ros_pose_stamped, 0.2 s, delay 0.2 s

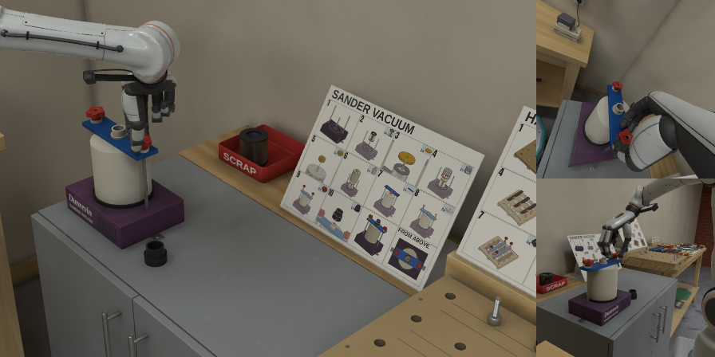R 476 -260 231, 0 1 -100, 67 74 0, 32, tips 31 48 173, 34 101 178, 9 101 178, -14 57 94, -30 55 85. Base. Camera -687 -1413 1114, 70 50 -51, 59 -81 1
pose: {position: {x: 0.4761, y: -0.2600, z: 0.2306}, orientation: {x: -0.361, y: -0.932, z: -0.002, w: 0.003}}
gripper: {position: 0.0319}
thumb: {thumb_x: 0.0312, thumb_y: 0.0478, thumb_z: 0.1734}
index: {index_x: 0.0339, index_y: 0.1007, index_z: 0.1775}
middle: {middle_x: 0.0093, middle_y: 0.1013, middle_z: 0.1782}
ring: {ring_x: -0.0138, ring_y: 0.0571, ring_z: 0.0938}
little: {little_x: -0.0300, little_y: 0.0553, little_z: 0.0845}
base: {forward: 0.0000, left: 0.0000, turn_left: 0.000}

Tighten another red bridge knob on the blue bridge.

pose: {position: {x: 0.4818, y: -0.2601, z: 0.2353}, orientation: {x: -0.356, y: -0.934, z: -0.003, w: 0.002}}
gripper: {position: 0.0208}
thumb: {thumb_x: 0.0129, thumb_y: 0.0512, thumb_z: 0.1728}
index: {index_x: 0.0339, index_y: 0.0997, index_z: 0.1785}
middle: {middle_x: 0.0093, middle_y: 0.0984, middle_z: 0.1782}
ring: {ring_x: -0.0139, ring_y: 0.0572, ring_z: 0.0933}
little: {little_x: -0.0297, little_y: 0.0552, little_z: 0.0846}
base: {forward: -0.0001, left: 0.0000, turn_left: 0.000}
